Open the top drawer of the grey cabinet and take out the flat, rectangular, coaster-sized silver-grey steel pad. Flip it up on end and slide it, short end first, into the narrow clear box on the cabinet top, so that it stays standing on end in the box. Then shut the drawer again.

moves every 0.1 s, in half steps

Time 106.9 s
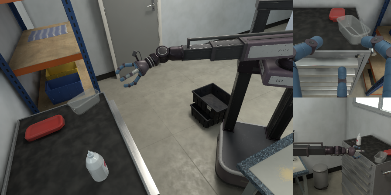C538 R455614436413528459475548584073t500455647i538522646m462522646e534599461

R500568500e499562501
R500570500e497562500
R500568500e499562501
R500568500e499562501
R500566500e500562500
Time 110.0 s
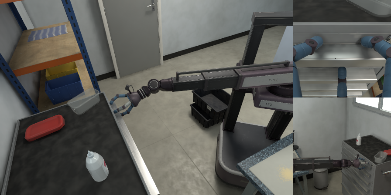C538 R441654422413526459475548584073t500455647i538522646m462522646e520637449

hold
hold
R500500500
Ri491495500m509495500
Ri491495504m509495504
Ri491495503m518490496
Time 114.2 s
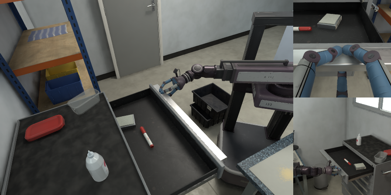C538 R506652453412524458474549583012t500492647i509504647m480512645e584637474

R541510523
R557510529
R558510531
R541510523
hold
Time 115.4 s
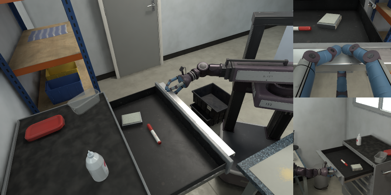C538 R515652457412524458474549583014t500490648i509503647m479511646e593637478

R507510504t500500499i501502500m499501500
R507508504t500500499i502503500
R509508505t500500499i502503500m499501499
R510506504t500496499i506506500m496503500
R517506505501494499500t500486498i513511499m489507500
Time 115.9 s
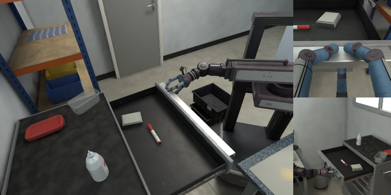C538 R516653459413525459475549584025t500483648i514506647m475514646e594637478

R525504509501488499500t500480497i519515498m483511500
R535502515501482499500t500475496i523517497m483510500
R541500520500478500500t500480499i517511500m484509501
R539500522500478500500t500485501i513507501m485509501
R532500518500482500500t500488502i511506501m485509500
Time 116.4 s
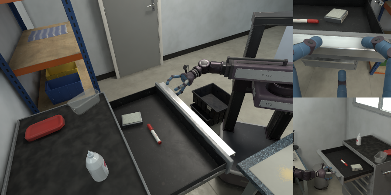C538 R522654461417526450466549581081t500454645i538523646m453527647e597637484

Rt500486501i513507501m485509500
R510500507t500484500i515508500m484509499
Rt500483500i516508500m486508499
Rt500487500i513507500m491505500
hold
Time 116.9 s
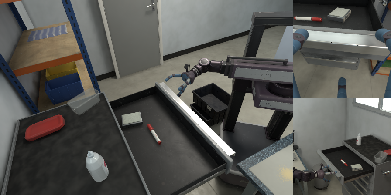C538 R525653462420526446462549579130t500431647i559534647m430540646e597637487

Rt500497500
Rm501499500
R500494500m503499500
R500482500m503498500e500482500
R500466500m503498500e500466500
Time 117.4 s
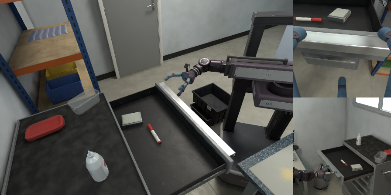C538 R525652462420526446462549579133t500428647i563536647m432539647e597637487

R500448500m503498500e500452500
R500434500m504498500e500442500
R500424500m504498500e501438501
R500426500e501438501
R500426500e500438500
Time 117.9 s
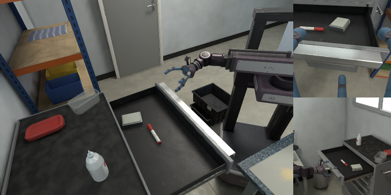C538 R525640462420525446462549579129t500428647i563536647m438536647e598626487

R500432500e500438500
R500432500e500438500
R500432500e500438500
R499432499e500438500
R499430499e500438500
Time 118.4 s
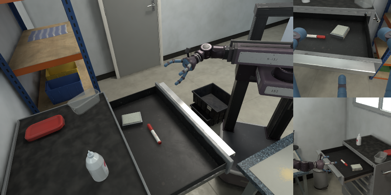C538 R524628462420525446462549579129t500428647i563536647m438536647e598614487

R501430499e500438500
R501432499e500438500
R500440500e500438500
R500454500e497446500
R500470500e497464500
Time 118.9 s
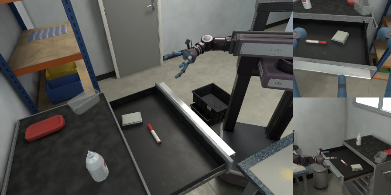C538 R524616462420526446462549579129t500428647i563536647m438536647e598601487

hold
hold
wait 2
Rt500512501
Rt500531504
Rt500532503
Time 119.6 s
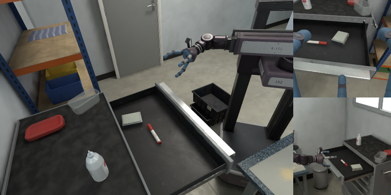C538 R525615462420526446462549579120t500441649i563536647m438536647e598599487

Rt500533498
Rt500536490
Rt500536484
Rt500532479
Rt500526477
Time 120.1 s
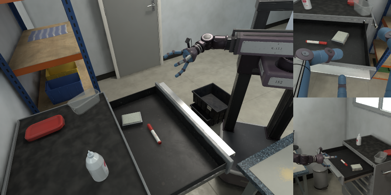C538 R525615462420526446462549579082t500498634i563536647m438536647e598599487

Rt500521481
Rt500516486
Rt500514489
Rt500511491
Rt500507494
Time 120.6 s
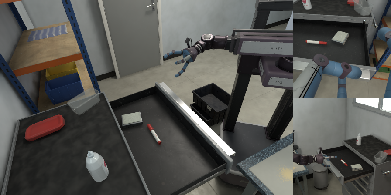C538 R525615462420526446462549579098t500526610i563536647m438536647e598599487

Rt500502492
R497502497501498501500
R485506489509494502500t500500495
R471516479519486503500t500499496
R448530462533478505500
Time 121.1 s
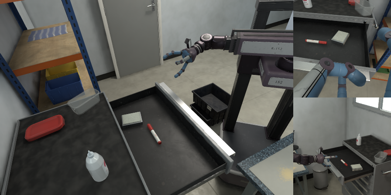C538 R524616461421527445461547579099t500528602i563536647m438536647e595599487

R429542447547468507500
R417554436556462510500
R414560431561458509500
R418566429563456508500
R421568429564456506500t500501501
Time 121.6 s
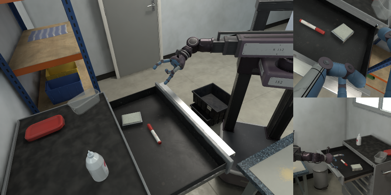C538 R509626449433544440439515578099t500527599i563536647m438536647e575599481

R424570432564456506500
R426572433564456504500t500501502
R429570436564456504500
R432568439564456504500
R435566441565456502500t500499498
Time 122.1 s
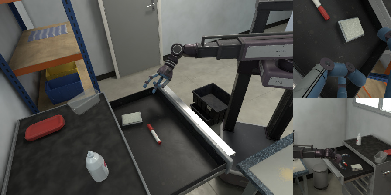C538 R495640437449567446419483556099t500528602i563536647m438536647e552599468

R436562443565456502500t500499497
R437558444564456501500
R437554444564456501500
R439548445565458499500
R442540445565458499500
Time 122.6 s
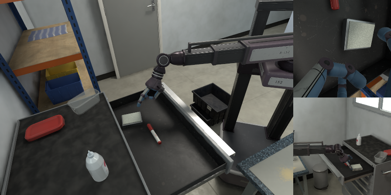C538 R483652427461585466408466519099t500527599i563536647m438536647e532599449

R443532446562460499500t500500501
R449524449558464501500
R460514458545472500500
R471508469533480500500t500501502
R483504482520488499500
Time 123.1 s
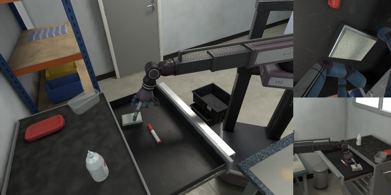C538 R474657418466594490408465485099t500528600i563536647m438536647e520599429

Rt500501502
hold
Rt500499498
Rt500499497
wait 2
R500510500e501510501
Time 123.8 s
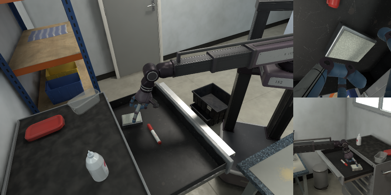C538 R473657417467594493408466481099t500528599i563536647m438536647e518599426

R500526500e501528501
R500546500e499544501
R500560500t500500501e499556501
R500564500e500562500
R500556500t500500502e501556501
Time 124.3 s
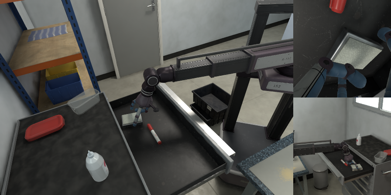C538 R473665417467594493408466481099t500528600i563536647m438536647e518607426

R500538500e501538501
Rt500501502
hold
Rt500500498
Rt500499497
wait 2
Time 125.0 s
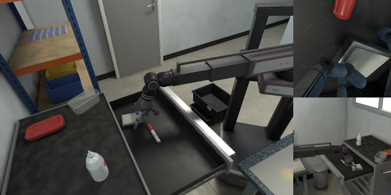C538 R473670417467594493408466481099t500527599i563536647m438536647e518612426

Ri495497500m504498500
Ri482490502m517490502
Ri478488502m522487502
Rt500500501i478488501m522487501
Ri480489498m521488498
Rt500501502i478489498m523490498
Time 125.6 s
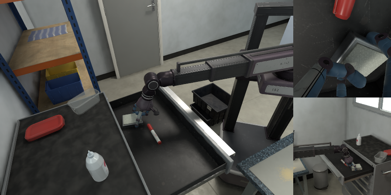C538 R473670417467594493408466481075t500527599i548526649m452526649e518612426

Ri478492498m522492498
Rt500501502m522495499
Ri479495498
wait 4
R501498499
R501488499e500488500
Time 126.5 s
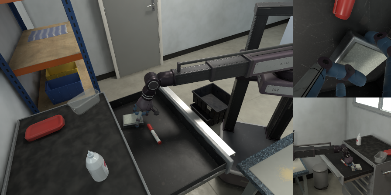C538 R473669417466594493408466481074t500529602i548523648m452523649e518612426

R500474500e500474500
R500456500e501458501
R500438500e503446503
R500424500e510440504
R500420500e510436504
